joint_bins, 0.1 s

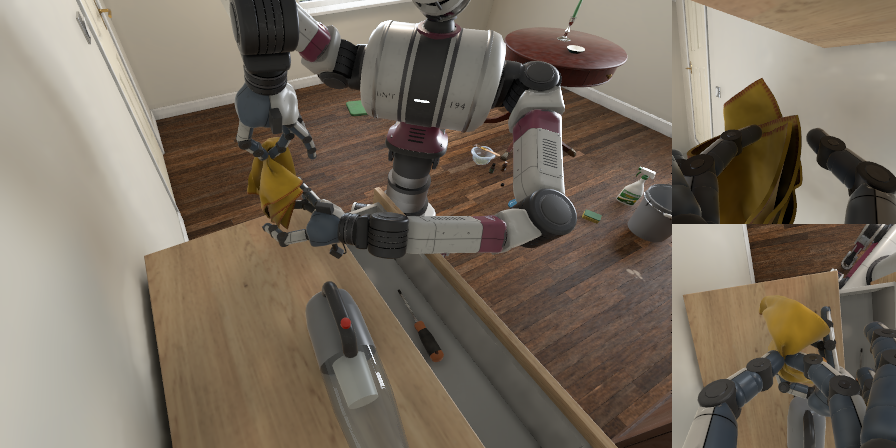R joints 142 26 52 81 -50 -103 -92, 506 -233 469, -16 -22 -96, -66 75 -5, 0, tips 0 -9 145, 23 78 145, 0 8 147, -23 77 145. L joints 71 12 105 81 -53 -32 -150, 529 -222 324, -5 -98 -17, 100 -5 0, 41, tips 0 30 145, 23 -102 129, 0 -28 147, -23 -98 133. Torso joints 242. Camera 962 45 826, -65 -21 -73, -31 95 0

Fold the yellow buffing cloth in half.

128 128 128 128 128 128 128 0 128 128 128 128 128 128 128 128 128 128 128 128 128 126 128 125 128 127 127 63 128 128 128 128 128 128 128 128 128 128 128 128 128
